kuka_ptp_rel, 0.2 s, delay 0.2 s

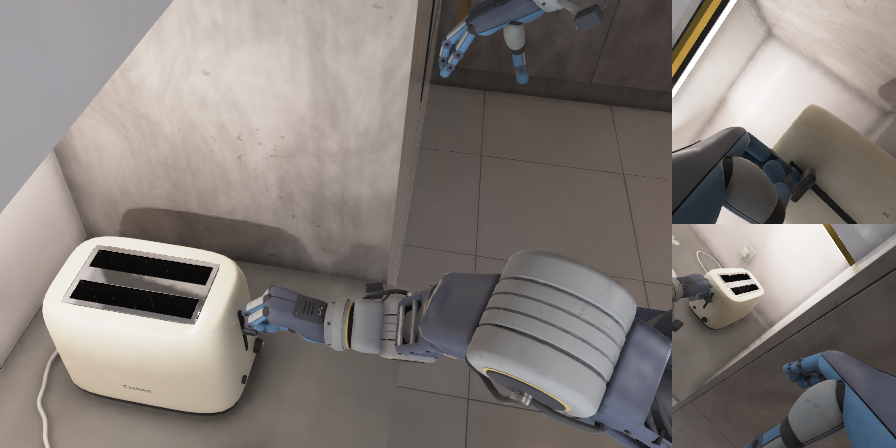R joints 30 -6 -8 108 28 51 -51, 554 -323 1312, 0 0 -100, 100 0 0, 81, tips 13 -10 103, 18 89 104, 3 89 105, -11 90 102. L joints 3 51 33 113 -158 72 149, 810 -47 1060, 72 0 -69, -69 0 -72, 0, tips 17 -37 67, 14 -41 105, 5 -37 63, -8 -33 55. Torso joints 630. Camera 612 431 1765, 13 -69 -71, -98 -19 1

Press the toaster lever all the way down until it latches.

L: PTP_REL {A1 -0.27, A2 1.54, A3 -0.44, A4 -0.37, A5 -0.81, A6 0.97, A7 0.39}
